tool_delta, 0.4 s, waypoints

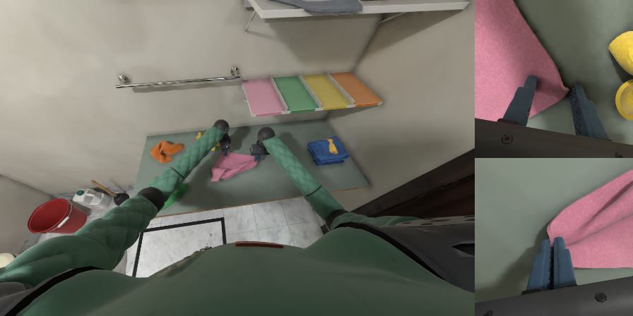R 117 799 552, -14 99 -2, -98 -14 -15, 3. L -84 829 634, 2 100 -5, -37 6 93, 40. Base. Head -9 54. Camera 1603, 0 82 58, 100 0 0

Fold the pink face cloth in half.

R500500500500500500498 L500501502500500499487 B500500500 E500499
